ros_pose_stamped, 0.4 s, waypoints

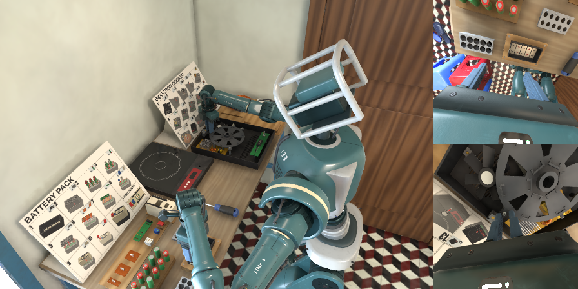R 591 -369 866, 0 0 -100, -88 47 0, 15. L 312 312 970, 0 -1 -100, 1 -100 1, 80. Base. Camera -23 805 1856, 34 -69 -64, -91 -41 -4
right_pose: {position: {x: 0.5908, y: -0.3688, z: 0.8656}, orientation: {x: -0.516, y: 0.856, z: 0.002, w: 0.002}}
right_gripper: {position: 0.0154}
left_pose: {position: {x: 0.3123, y: 0.3124, z: 0.9699}, orientation: {x: 1.000, y: 0.004, z: 0.000, w: 0.003}}
left_gripper: {position: 0.0800}
base: {forward: 0.0000, left: 0.0000, turn_left: 0.000}

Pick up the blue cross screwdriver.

right_pose: {position: {x: 0.5654, y: -0.3351, z: 0.8831}, orientation: {x: -0.695, y: 0.718, z: 0.021, w: 0.016}}
right_gripper: {position: 0.0484}
left_pose: {position: {x: 0.3117, y: 0.3126, z: 0.9698}, orientation: {x: 1.000, y: -0.003, z: 0.002, w: 0.006}}
base: {forward: 0.0000, left: 0.0001, turn_left: 0.000}
